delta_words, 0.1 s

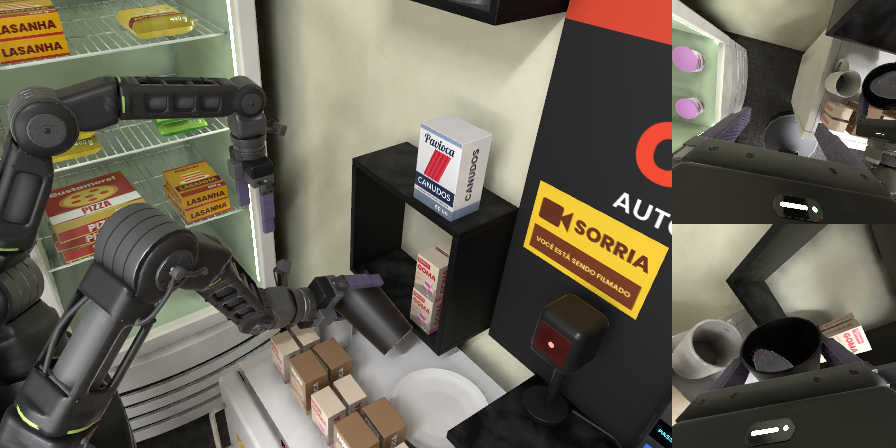R 56 747 802, 77 36 53, 47 -88 -9, 100. L -171 630 938, 0 100 0, 54 0 -84, 110. Camera 913, 0 57 82, 100 0 0

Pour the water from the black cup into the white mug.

R down 1 tipright 1 close 6 L right 0 tipaway 0
